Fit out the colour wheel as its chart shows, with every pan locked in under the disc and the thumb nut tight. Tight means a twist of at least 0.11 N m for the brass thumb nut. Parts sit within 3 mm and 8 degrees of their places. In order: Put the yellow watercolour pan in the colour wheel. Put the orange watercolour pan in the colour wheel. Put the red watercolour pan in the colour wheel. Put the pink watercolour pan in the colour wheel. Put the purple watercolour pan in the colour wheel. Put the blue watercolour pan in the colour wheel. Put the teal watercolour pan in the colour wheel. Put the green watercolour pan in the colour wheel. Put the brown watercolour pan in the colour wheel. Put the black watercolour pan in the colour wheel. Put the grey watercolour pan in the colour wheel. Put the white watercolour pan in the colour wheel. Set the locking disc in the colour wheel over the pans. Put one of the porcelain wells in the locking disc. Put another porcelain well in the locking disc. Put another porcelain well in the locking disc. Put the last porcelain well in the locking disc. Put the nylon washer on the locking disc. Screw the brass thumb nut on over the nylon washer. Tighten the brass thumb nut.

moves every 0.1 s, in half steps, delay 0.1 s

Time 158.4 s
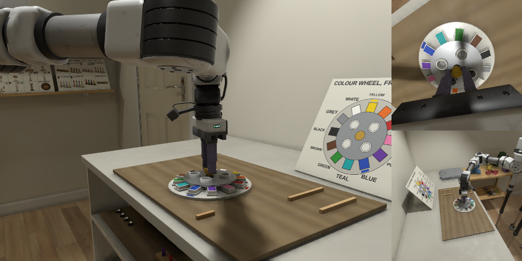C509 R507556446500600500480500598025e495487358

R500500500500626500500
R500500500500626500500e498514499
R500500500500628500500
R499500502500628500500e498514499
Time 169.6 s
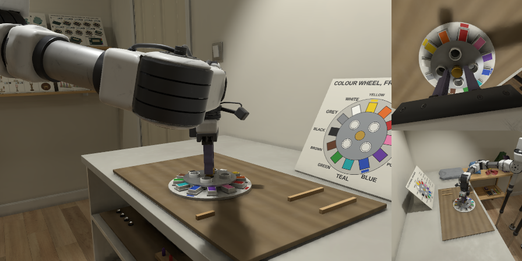C509 R507557446500600500498500400034e492503358

R500500500499386502500e505474498
R500500500500396500500
R500500500500416500500
R498500499500444500466
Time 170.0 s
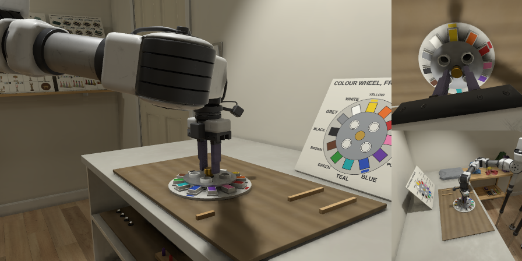C509 R507557446500600500568500427034e493497357

R500498500500474500500
hold
R500500500500500500500
hold
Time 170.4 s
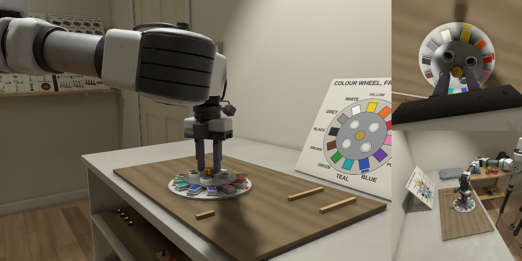C509 R507557446500600500584500446034e493497357

hold
hold
hold
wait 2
R500500500500530500500
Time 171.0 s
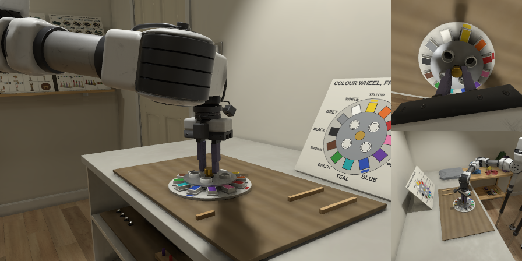C509 R507557446500600500584500446025e493497357

R500500500500560500500e499506502
R500500500500576500500
R500500500500576500500
R500500500500576500500e497516501
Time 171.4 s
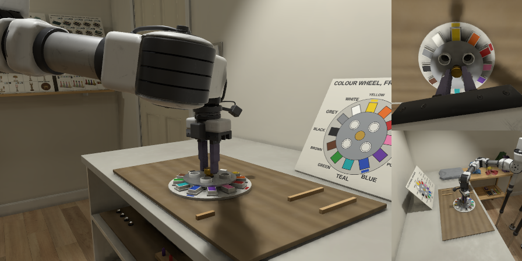C509 R507557446500600500563500422025e493498357

R500500500500578500500
R500500500500578500500
R500500500500578500500e497516503
R500500500500576500500
